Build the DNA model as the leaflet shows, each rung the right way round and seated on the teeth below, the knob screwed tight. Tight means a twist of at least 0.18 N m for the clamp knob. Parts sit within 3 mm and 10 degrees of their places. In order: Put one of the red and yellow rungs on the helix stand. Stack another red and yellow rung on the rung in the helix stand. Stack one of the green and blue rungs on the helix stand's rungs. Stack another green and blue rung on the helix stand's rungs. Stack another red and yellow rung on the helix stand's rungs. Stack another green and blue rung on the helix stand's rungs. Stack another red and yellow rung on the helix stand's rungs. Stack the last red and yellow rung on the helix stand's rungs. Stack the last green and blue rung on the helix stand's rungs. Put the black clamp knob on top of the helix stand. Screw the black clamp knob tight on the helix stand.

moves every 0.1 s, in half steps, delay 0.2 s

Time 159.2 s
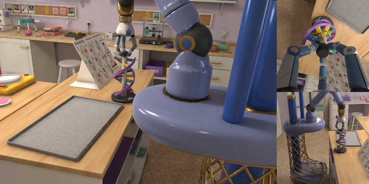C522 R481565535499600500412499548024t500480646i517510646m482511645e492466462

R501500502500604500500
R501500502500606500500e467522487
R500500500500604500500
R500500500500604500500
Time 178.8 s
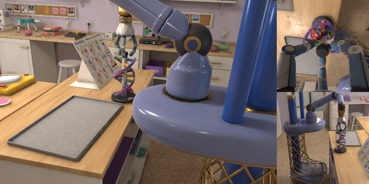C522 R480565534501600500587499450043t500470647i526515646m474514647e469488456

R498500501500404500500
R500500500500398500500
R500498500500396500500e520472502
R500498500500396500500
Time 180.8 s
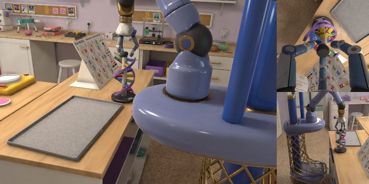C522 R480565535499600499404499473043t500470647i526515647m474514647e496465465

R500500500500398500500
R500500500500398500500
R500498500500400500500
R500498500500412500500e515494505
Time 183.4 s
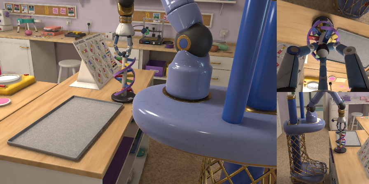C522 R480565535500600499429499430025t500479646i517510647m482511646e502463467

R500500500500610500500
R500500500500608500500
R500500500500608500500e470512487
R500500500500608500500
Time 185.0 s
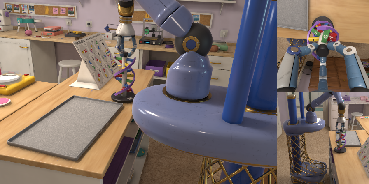C522 R481565535500600501572499569024t500479646i517510646m482510646e477477457

R500502500500548500500
R502502499500542500500
R502502499500542500500
R501502502500542500500i470487480m525481482e487516498
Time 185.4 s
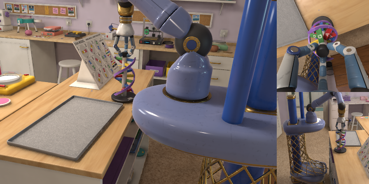C522 R481565534501600501593499537024t500479646i518508646m484512646e474481457

R501502502500542500500i468489480m523479483
R501502502500540500500i466491480m520478483
R504502502500538500500
R503502501500534500500i464493479m517476484
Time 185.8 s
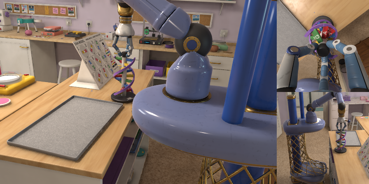C522 R480565534500600501600500507025t500479646i522505646m488514645e472483456

R502502499499522498500i463494479m516475484
Ri463495479m516473484
Rt501523488i463496479m516472483
hold
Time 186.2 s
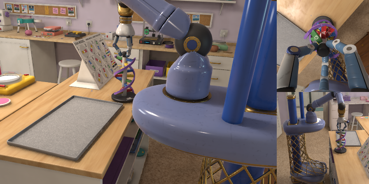C522 R480565535501600501600499491025t500479646i521505646m488515645e471485456

Rt501523488i462497479m516470483
R501502497
Rt501522488i463497479m517469482
hold
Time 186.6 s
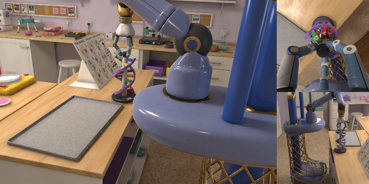C522 R481565535501600501600499491025t500480646i520506646m486514646e471485456

Rt501514494i476495489m514481490
Rt500502499i496499499m503497499
Rt500499500i501500500m501501500
Rt500498500i502501500m500501500
Rt500498500m498500500
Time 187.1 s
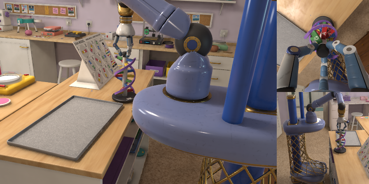C522 R481565535501600500600499490027t500479646i521507647m485516646e471485456

Rt500497500i501501500m497499500
Rt500493500i505505500m491501500
Rt500487500i510510499m484504499
Rt500483501i516514499m482505500
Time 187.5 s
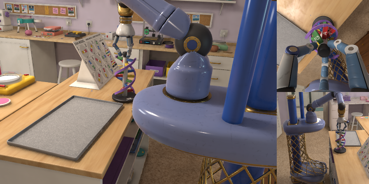C522 R480566535501600500600499490032t500476646i524508647m483516646e471485456

Rt500485500i513511499m484505500
Ri508506500
Ri502502501
hold
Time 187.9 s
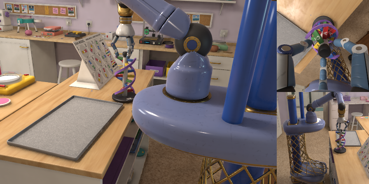C522 R480566534501600500600499490068t500459647i538521646m465521646e471485456

hold
R500492500
R500472500
R498450497
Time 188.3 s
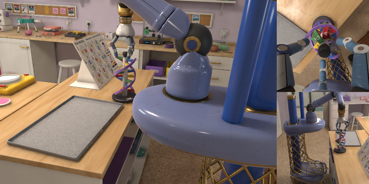C522 R480565534501600500600499490072t500456646i539522647m462522646e472484456

R491434489e507478480
R480432473e503476466
R464452449e499478445
R457474433e493484432
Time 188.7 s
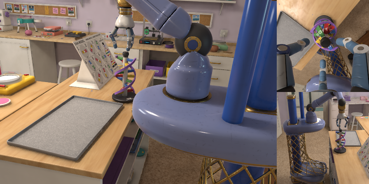C522 R478552531501600501600499490072t500456646i538522647m462522646e473479451

R451484427
R455490434
R465492447
R477494465
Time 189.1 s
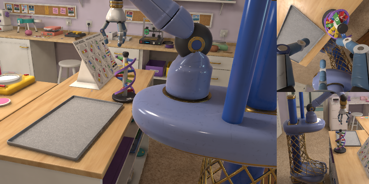C522 R467547515501600501600499490072t500456646i538522647m462522646e472476436

R489498485
hold
R500500500
hold
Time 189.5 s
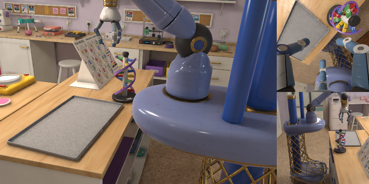C522 R465547512501600500600499490072t500456646i538522647m462522646e472475432

hold
hold
hold
hold
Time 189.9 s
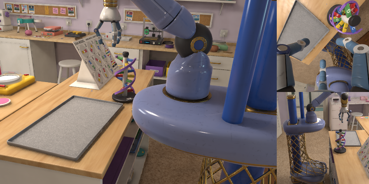C522 R465547512501600500600499490072t500456646i538522647m462522646e472475432

hold
hold
hold
hold
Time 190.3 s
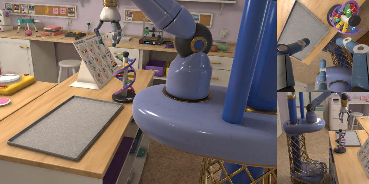C522 R465547512501600500600499490072t500456646i538522647m462522646e472475432

hold
hold
hold
hold
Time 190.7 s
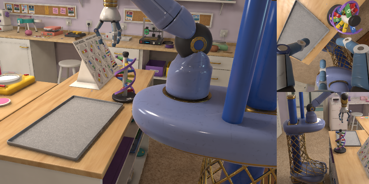C522 R465547512501600500600499490072t500456646i538522647m462522646e472475432

done
